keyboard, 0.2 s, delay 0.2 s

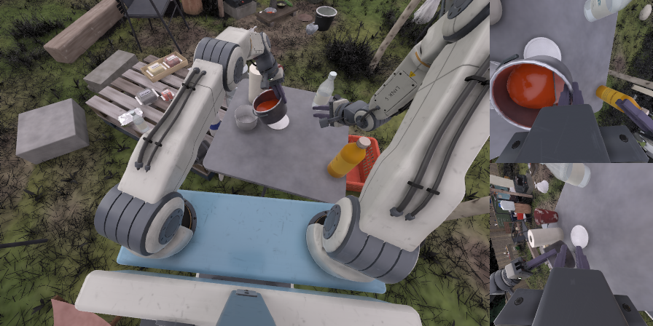R 275 532 509, -25 67 70, 22 74 -63, 17. L 162 569 605, 48 87 -10, 86 -49 -15, 4. Camera 752, 0 88 47, 100 0 0

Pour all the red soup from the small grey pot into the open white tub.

L> a5 r1 w3 k1 l5 x4
